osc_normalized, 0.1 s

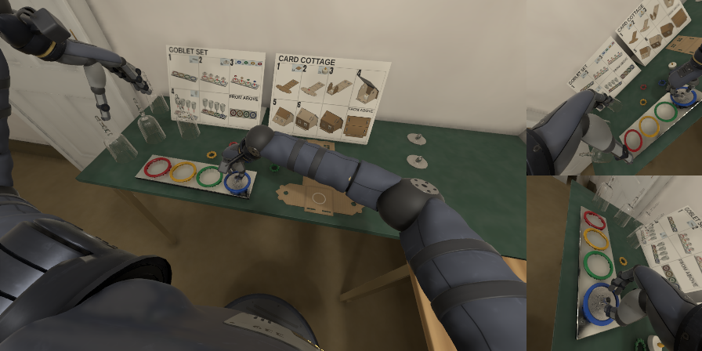R 461 271 60, 0 0 -100, 37 93 0, 25, tips 15 27 124, 24 67 125, 6 68 124, -10 42 58, -22 41 53. L 379 479 314, 0 0 -100, -100 0 0, 96, tips 15 12 123, 21 -106 124, 4 -106 125, -13 -107 122, -28 -104 102. Base. Head 23 51. Camera 120 30 558, 58 24 -78, 39 -92 0

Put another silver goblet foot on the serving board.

[0.000, -0.002, 0.026, 0.000, 0.000, 0.000, 0.26, 0.000, -0.007, 0.007, 0.000, 0.008, 0.006, 0.000, 0.000, 0.000, 0.000, -0.005, 0.013, -0.001, 0.000, 0.009, 0.000, 0.000, 0.000, 0.000, 0.000, 0.000, -1.00, 0.000, 0.000, 0.000, 0.000, 0.000, 0.000, 0.000, 0.000, 0.000, 0.000, 0.000, 0.000, 0.000, 0.000, 0.000, 0.000, 0.000, 0.000, 0.000, 0.000]
